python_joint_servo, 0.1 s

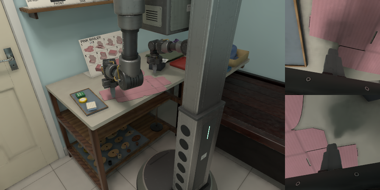R joints 13 -2 -7 73 4 -86 15, 490 -210 47, 0 0 -100, -21 -98 0, 0. L joints 0 1 -5 88 -21 -87 14, 397 212 37, 0 0 -100, -21 -98 0, 0. Torso joints 945. Base. Camera -576 684 676, 69 -50 -52, -60 -80 -3
right.servo_j([0.230, -0.034, -0.122, 1.266, 0.070, -1.503, 0.265])
right.gripper.move(0.000)
left.servo_j([-0.007, 0.019, -0.090, 1.533, -0.362, -1.525, 0.245])
left.gripper.move(0.000)
torso.move(0.945)
base.move(0.000, 0.000, 0.000)

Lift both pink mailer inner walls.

right.servo_j([0.240, -0.040, -0.116, 1.168, 0.067, -1.409, 0.264])
left.servo_j([-0.001, 0.035, -0.112, 1.479, -0.353, -1.461, 0.248])
